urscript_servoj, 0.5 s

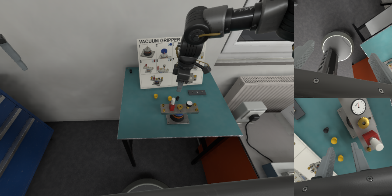R joints 111 23 -118 97 -68 17 93, 548 -203 175, -1 0 -100, -94 35 1, 34. L joints 161 41 -133 120 -76 47 -168, 392 339 420, 0 0 -100, 61 -79 0, 110. Torso joints 754. Base. Camera 127 -7 624, 63 -5 -78, -9 -100 0
servoj([1.9338, 0.4050, -2.0662, 1.6976, -1.1878, 0.2912, 1.6239]) # right
rq_move(177) # right
servoj([2.8141, 0.7220, -2.3299, 2.0986, -1.3328, 0.8173, -2.9338]) # left
rq_move(0) # left
set_torso([0.754])
set_base([0.000, 0.000, 0.0000])

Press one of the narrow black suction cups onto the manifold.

servoj([1.7397, 0.3796, -2.1415, 1.4166, -1.0869, 0.2256, 1.3754]) # right
servoj([2.8154, 0.7219, -2.3302, 2.0979, -1.3340, 0.8189, -2.9351]) # left
set_base([0.000, 0.000, -0.0002])
